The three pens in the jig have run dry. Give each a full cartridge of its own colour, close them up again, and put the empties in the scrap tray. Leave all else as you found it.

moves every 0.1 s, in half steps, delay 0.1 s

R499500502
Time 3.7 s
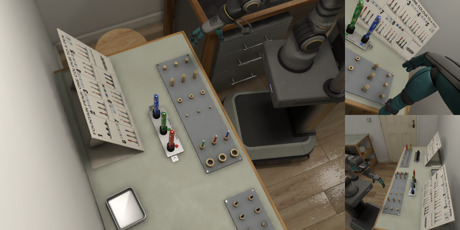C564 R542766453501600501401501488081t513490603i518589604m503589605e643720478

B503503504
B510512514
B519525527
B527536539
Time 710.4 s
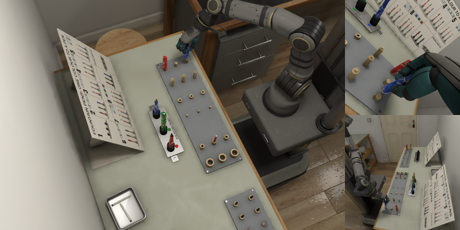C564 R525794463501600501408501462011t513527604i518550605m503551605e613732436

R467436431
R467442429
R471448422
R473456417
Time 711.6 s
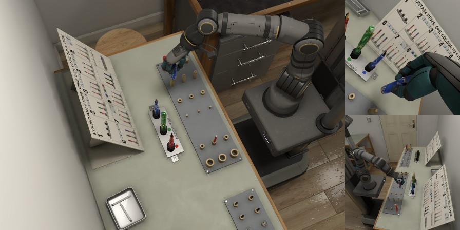C564 R513773425501600502408502462011t512527604i518550605m503551605e613732432

R457480422e455516434
R446490429
R444496443
R448500457
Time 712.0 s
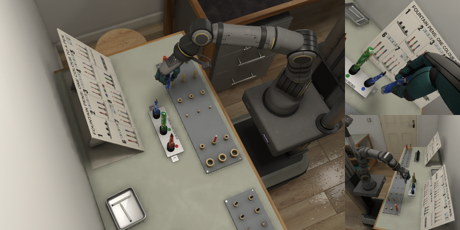C564 R507769413501600502408502462011t512527604i518550605m503552605e606734423

R459502471t501511497i499494498m501495498
R469504478t501509497i500495498
hold
hold
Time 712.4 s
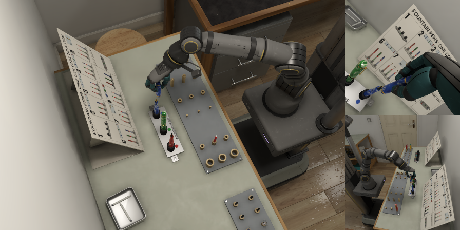C564 R500769407501600502408502462010t512527604i518550605m503552605e599738417

R496500499
hold
hold
hold
R496506499503500503500
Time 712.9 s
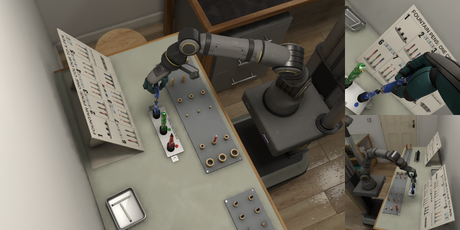C564 R499769406501600501408501462010t512527604i518549605m503552605e598738416

R495512496507500504500
R495518496
R496520499
R498524499
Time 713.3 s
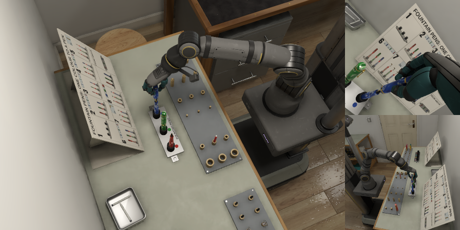C564 R498771406499600504408501462010t512527604i518549605m503552605e598738416

R500526500
R500524500
R500520500
R499514502
